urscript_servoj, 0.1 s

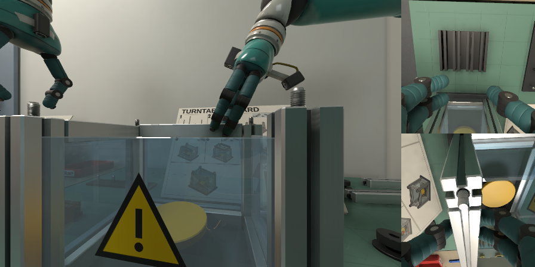R joints 129 90 -86 131 -67 61 94, 405 -135 185, 18 40 -90, -90 44 2, 23, tips 0 -23 145, 12 18 146, -12 17 146. L joints 131 69 -84 94 -65 98 26, 498 194 237, -1 0 -100, 88 -48 -1, 43, tips 0 31 145, 12 -30 146, -12 -30 146. Torso joints 418. Base. Head -17 0. Camera 187 -27 172, 96 -30 0, -30 -96 0
servoj([2.2471, 1.5637, -1.4965, 2.2908, -1.1633, 1.0670, 1.6492]) # right
rq_move(208) # right
set_thumb([0.000, -0.023, 0.145]) # right
set_index([0.012, 0.018, 0.146]) # right
set_middle([-0.012, 0.017, 0.146]) # right
servoj([2.2941, 1.2093, -1.4651, 1.6360, -1.1335, 1.7159, 0.4464]) # left
rq_move(167) # left
set_thumb([0.000, 0.031, 0.145]) # left
set_index([0.012, -0.030, 0.146]) # left
set_middle([-0.012, -0.030, 0.146]) # left
set_torso([0.418])
set_base([0.000, 0.000, 0.0000])
set_head([-0.2998, -0.0001])

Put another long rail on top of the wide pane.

servoj([2.2398, 1.5649, -1.4990, 2.2958, -1.1719, 1.0581, 1.6506]) # right
rq_move(238) # right
set_thumb([0.000, 0.007, 0.131]) # right
set_index([0.012, -0.005, 0.137]) # right
set_middle([-0.012, -0.010, 0.131]) # right
set_index([0.012, -0.029, 0.146]) # left
set_middle([-0.012, -0.029, 0.146]) # left
set_base([0.000, 0.000, -0.0002])
set_head([-0.2970, -0.0003])
